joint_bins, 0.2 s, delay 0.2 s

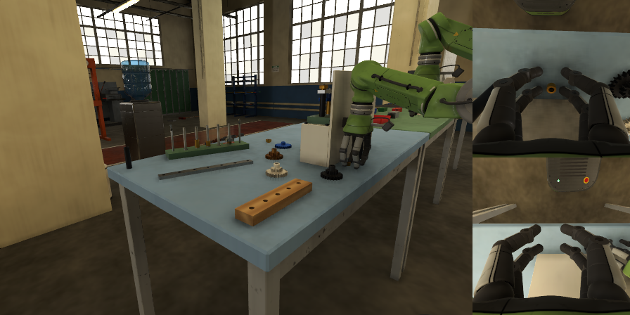R joints -1 -55 69 104 105 164 16, 306 -195 1013, 0 0 -100, -1 100 0, 30, tips 18 -23 147, 18 23 147, -18 23 147, -18 -22 146. L joints -24 -6 20 92 132 129 67, 421 49 875, 5 0 -100, 1 100 0, 28, tips 18 22 147, 18 -21 146, -18 -22 147, -18 22 147. Torso joints 816. Base. Camera 141 862 1118, 67 -69 -27, -72 -69 -3

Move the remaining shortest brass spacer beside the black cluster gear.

128 128 128 128 128 128 128 61 128 128 128 128 128 128 128 128 128 128 128 128 128 128 128 128 128 128 128 50 128 126 128 128 130 129 128 130 129 128 125 128 128 128 128 128
